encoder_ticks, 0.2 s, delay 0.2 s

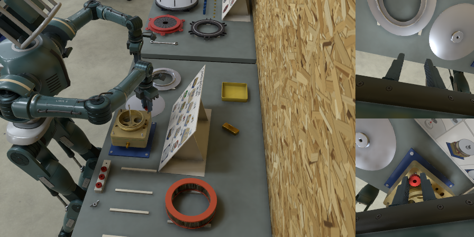R joints 88 3 -93 76 -91 87 -159, 469 52 954, 0 0 -100, 79 -61 0, 23. L joints 67 79 -64 118 88 -95 38, 373 361 982, 0 0 -100, 0 -100 0, 43. Torso joints 413. Base. Camera 743 -1135 2019, -8 72 -68, 99 10 -1
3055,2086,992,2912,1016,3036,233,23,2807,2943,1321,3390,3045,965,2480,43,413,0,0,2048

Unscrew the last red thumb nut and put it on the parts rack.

3073,2119,1004,2935,1029,3053,315,0,2808,2943,1322,3390,3045,965,2480,43,413,0,0,2048
